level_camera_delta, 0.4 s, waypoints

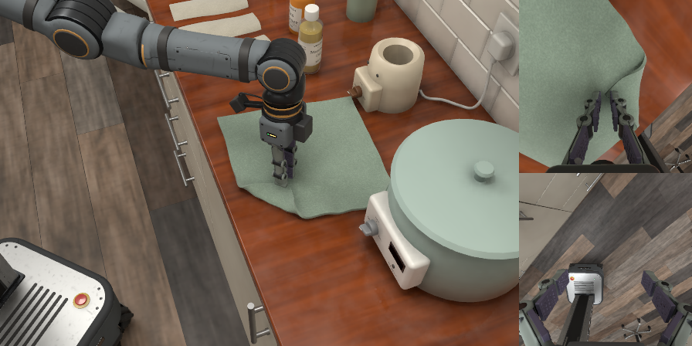R -236 762 144, 0 100 0, -43 0 -90, 106. L 25 802 603, 3 99 -15, -50 -12 -86, 15. Camera 1707, -2 80 60, 100 3 0

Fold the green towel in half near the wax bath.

R500500500500500500501 L492501487500500499542
